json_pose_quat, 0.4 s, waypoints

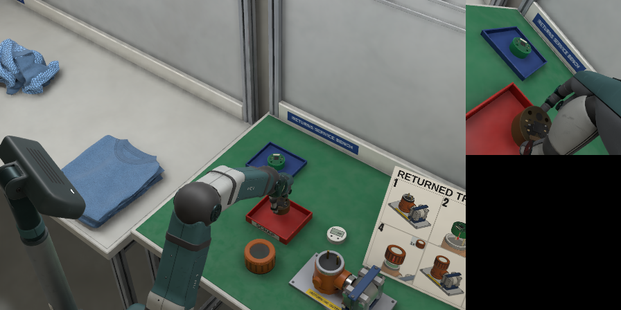R 633 125 74, 0 0 -100, 98 19 0, 32, tips 15 14 124, 15 78 125, 6 44 63. Base. Camera -387 -685 1570, 51 49 -71, 66 -75 -5
{"arm": {"position": [0.633, 0.125, 0.074], "rotation": [0.000, 0.638, 0.770, 0.001], "gripper": 0.032, "thumb": [0.015, 0.014, 0.124], "index": [0.015, 0.078, 0.125], "middle": [0.006, 0.044, 0.063]}, "base": [0.000, 0.000, 0.000]}

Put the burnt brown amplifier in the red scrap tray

{"arm": {"position": [0.629, 0.126, 0.043], "rotation": [-0.002, 0.641, 0.767, 0.004], "gripper": 0.017, "thumb": [0.015, 0.028, 0.122], "index": [0.016, 0.064, 0.123]}}
